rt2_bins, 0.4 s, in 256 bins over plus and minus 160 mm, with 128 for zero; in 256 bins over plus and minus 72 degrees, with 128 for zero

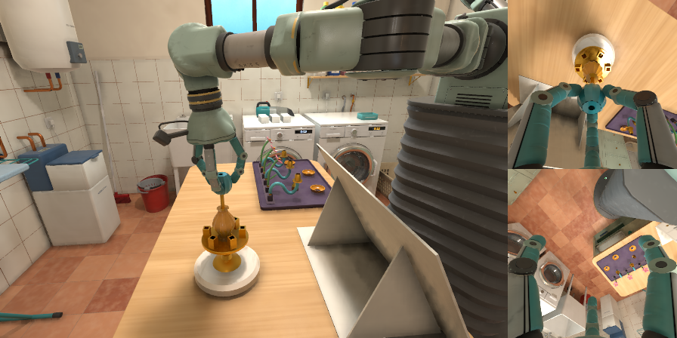R 362 -125 571, 0 0 -100, 0 100 0, 142, tips 0 -82 147, 71 41 147, -71 41 147. L 173 727 238, -2 -11 -99, 87 48 -7, 37, tips 0 26 146, 24 -13 146, -22 -13 145. Base. Camera -266 885 452, 82 -44 -38, -48 -88 -2

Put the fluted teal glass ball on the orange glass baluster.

0 128 128 128 128 128 128 0 128 128 128 128 128 128 128 128 128 128 129 105 128 128 128 216 128 128 128 128 126 130 128 129 128 128 128 128
